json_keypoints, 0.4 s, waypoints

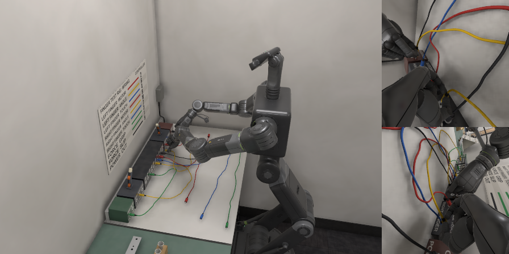R 549 -297 56, 62 5 -78, 0 100 7, 0, tips 17 39 106, 18 60 108, 6 45 62, -10 43 56, -22 42 51. L 566 -139 33, 60 21 -77, -3 97 24, 1, tips 17 -35 107, 18 -57 109, 7 -45 62, -10 -44 55, -22 -42 50. Base. Camera 14 1551 1296, 20 -83 -53, -97 -23 -1
{"right": {"points": [474.6, -303.2, 149.9, 548.6, -306.6, 55.0, 548.6, -286.6, 56.4], "thumb": [17.0, 38.6, 106.3], "index": [18.0, 60.0, 108.2], "middle": [6.0, 45.0, 62.3], "ring": [-10.2, 43.1, 55.7], "little": [-21.6, 41.5, 50.9]}, "left": {"points": [494.2, -163.9, 125.5, 565.7, -128.3, 35.3, 566.4, -148.8, 30.2], "thumb": [16.5, -34.9, 107.0], "index": [18.3, -56.9, 109.0], "middle": [6.7, -45.1, 61.9], "ring": [-10.1, -43.7, 55.2], "little": [-22.2, -42.2, 50.2]}, "base": [0.0, 0.0, 0.000]}

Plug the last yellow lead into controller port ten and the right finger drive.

{"right": {"points": [474.4, -303.2, 150.6, 548.5, -306.7, 55.7, 548.5, -286.5, 57.1], "thumb": [20.4, 58.6, 92.1], "index": [22.3, 40.5, 94.9], "ring": [-10.5, 42.6, 55.9], "little": [-20.8, 40.8, 51.5]}, "left": {"points": [502.4, -163.3, 126.1, 573.8, -128.3, 35.7, 574.4, -147.7, 30.9], "thumb": [17.9, -46.2, 101.0], "index": [20.4, -46.0, 102.1], "middle": [6.7, -44.4, 62.7], "ring": [-10.7, -43.5, 55.4], "little": [-22.2, -42.2, 51.2]}, "base": [0.1, 0.0, 0.000]}
